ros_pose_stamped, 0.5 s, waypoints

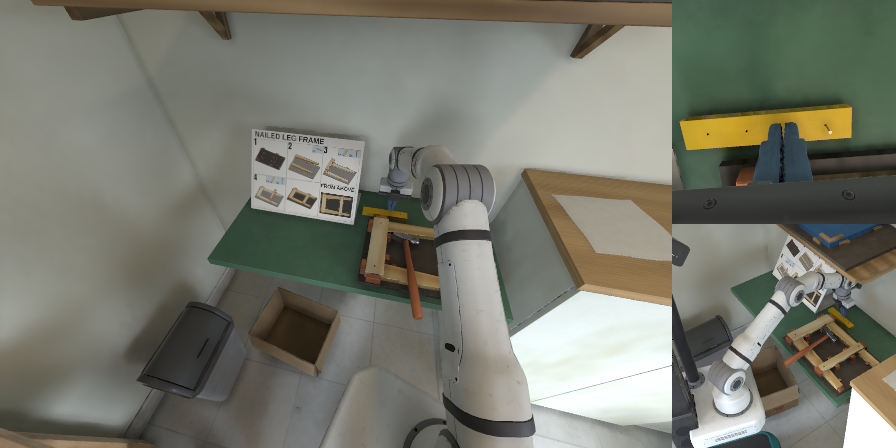R 695 338 870, 10 3 -99, 28 -96 0, 2. Base. Head 29 47. Camera -7 189 1508, 60 33 -73, 49 -87 0
pose: {position: {x: 0.6948, y: 0.3378, z: 0.8697}, orientation: {x: -0.988, y: -0.143, z: -0.053, w: 0.007}}
gripper: {position: 0.0018}
base: {forward: 0.0000, left: 0.0000, turn_left: 0.000}
head: {pan: 0.507, tilt: 0.821}

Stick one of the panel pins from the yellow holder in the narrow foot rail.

pose: {position: {x: 0.6833, y: 0.3221, z: 0.9180}, orientation: {x: -0.988, y: -0.143, z: -0.052, w: 0.007}}
gripper: {position: 0.0000}
head: {pan: 0.509, tilt: 0.821}
